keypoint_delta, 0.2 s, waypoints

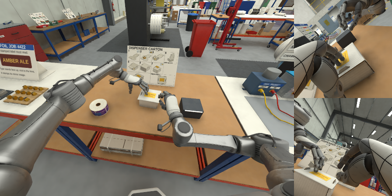R 81 445 449, -28 58 77, 6 -79 61, 8, tips 17 41 134, 25 65 135, 7 65 135, -11 47 61. L -49 502 573, 34 94 -6, -91 35 23, 104, tips 6 31 123, 25 -101 136, 6 -94 136, -11 -102 132. Base. Camera 1428, 0 69 72, 100 0 0

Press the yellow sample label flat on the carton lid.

R500500500499503497499496503t501500500i500500500m500500501r500500500 L497474502497501501498503501t500501500i500500499m501500499r500500500 B500500500
